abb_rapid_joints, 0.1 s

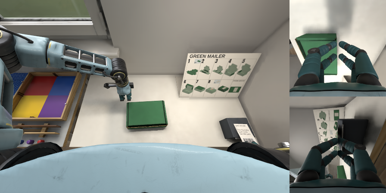R joints -5 72 -109 69 -83 -107 4, 156 -541 870, 99 0 -11, -11 0 -99, 0, tips 18 -6 131, 19 6 131, -19 5 130, -19 -7 131. L joints 101 29 -126 109 -90 57 80, 407 101 929, 0 0 -100, 100 4 0, 4, tips 19 10 131, 19 -10 131, -19 -10 131, -19 10 131. Torso joints 792. Base. Head 0 62. Camera 117 -2 1473, 47 0 -88, 0 -100 0
T_ROB_R: MoveAbsJ [-5.2,72.5,-109.0,69.3,-82.9,-106.7,4.3], vmax, fine, tool0;
T_ROB_R: g_MoveTo 0.0;
T_ROB_R: Set_thumb [18.5,-5.5,130.5];
T_ROB_R: Set_index [18.6,6.0,130.6];
T_ROB_R: Set_middle [-18.6,5.3,130.5];
T_ROB_R: Set_ring [-18.6,-6.7,130.7];
T_ROB_L: MoveAbsJ [101.3,28.6,-126.5,108.9,-90.1,57.3,79.5], vmax, fine, tool0;
T_ROB_L: g_MoveTo 3.7;
T_ROB_L: Set_thumb [18.9,10.1,131.1];
T_ROB_L: Set_index [18.6,-9.8,131.0];
T_ROB_L: Set_middle [-18.6,-10.0,131.1];
T_ROB_L: Set_ring [-18.6,10.1,130.9];
Set_torso [792.0];
Set_base [0.0,0.0,0.0];
Set_head [-0.1,62.0];

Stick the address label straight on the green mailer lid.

T_ROB_R: MoveAbsJ [-4.4,85.3,-111.1,85.3,-88.5,-100.8,0.2], vmax, fine, tool0;
T_ROB_R: Set_thumb [18.5,3.2,127.2];
T_ROB_R: Set_index [18.6,-5.2,125.7];
T_ROB_R: Set_middle [-18.6,-5.1,125.4];
T_ROB_R: Set_ring [-18.6,3.7,125.7];
T_ROB_L: MoveAbsJ [101.3,28.6,-126.5,108.8,-90.1,57.3,79.4], vmax, fine, tool0;
T_ROB_L: g_MoveTo 4.2;
T_ROB_L: Set_thumb [18.9,9.5,130.9];
T_ROB_L: Set_index [18.6,-9.9,131.1];
T_ROB_L: Set_middle [-18.6,-10.3,131.2];
T_ROB_L: Set_ring [-18.6,10.1,131.0];
Set_base [-0.1,-0.1,0.0];
